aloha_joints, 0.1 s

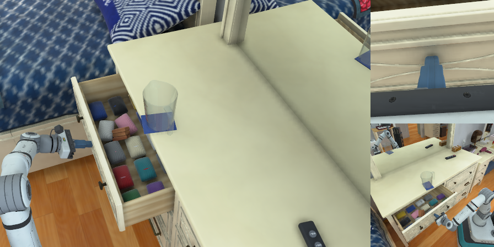R joints -35 15 111 -74 68 121, 578 120 116, 63 -64 -43, -71 -70 0, 0. Torso joints 136. Camera -161 -495 1310, 63 19 -75, 36 -93 6
[-0.610, 0.257, 1.944, -1.292, 1.189, 2.106, 0.00, 0.136]

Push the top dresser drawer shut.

[-0.570, 0.266, 1.932, -1.311, 1.160, 2.094, 0.00, 0.136]
